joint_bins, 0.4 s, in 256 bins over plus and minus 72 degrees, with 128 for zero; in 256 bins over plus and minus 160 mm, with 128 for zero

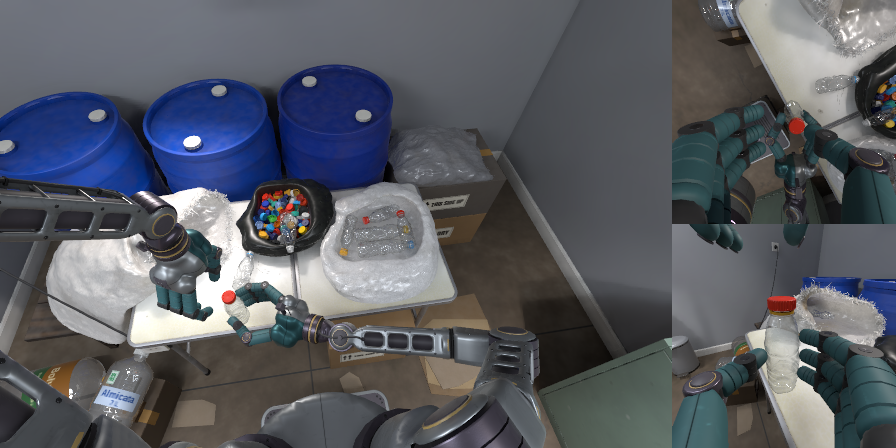R joints 67 113 38 111 101 11 -155, 521 224 141, 44 88 -16, 90 -45 1, 54, tips 0 -44 231, 37 37 234, 0 39 234, -37 37 234. L joints 35 29 29 127 -61 39 -165, 514 288 324, 1 0 -100, 88 -47 1, 68, tips 0 49 232, 37 -46 234, 0 -46 234, -37 -46 235. Torso joints 230. Camera 48 -10 1222, 57 -9 -81, -15 -99 0

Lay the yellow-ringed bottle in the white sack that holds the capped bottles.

110 105 126 141 163 144 113 50 128 128 128 128 128 128 128 128 128 128 128 128 137 117 130 128 141 129 125 85 128 128 128 128 128 128 128 128 128 128 128 128 128
